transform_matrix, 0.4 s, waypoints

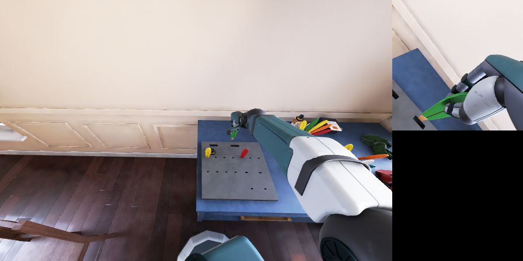R 304 592 348, 16 6 -99, 24 97 9, 2, tips 15 37 124, 21 53 126, 4 55 125. Base. Head 70 50. Camera -34 245 855, 22 60 -77, 94 -34 0
matrix: -0.959 0.235 0.158 0.304 0.247 0.967 0.058 0.592 -0.139 0.095 -0.986 0.348; gripper: 0.002; thumb: 0.015 0.037 0.124; index: 0.021 0.053 0.126; middle: 0.004 0.055 0.125
base: 0.000 0.000 0.000
head: 1.221 0.874

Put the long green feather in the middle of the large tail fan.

matrix: -0.958 0.238 0.160 0.305 0.249 0.967 0.057 0.591 -0.141 0.094 -0.985 0.347; gripper: 0.000; thumb: 0.016 0.047 0.120; index: 0.020 0.046 0.123; middle: 0.004 0.053 0.124
base: 0.008 0.000 -0.067
head: 1.218 0.874
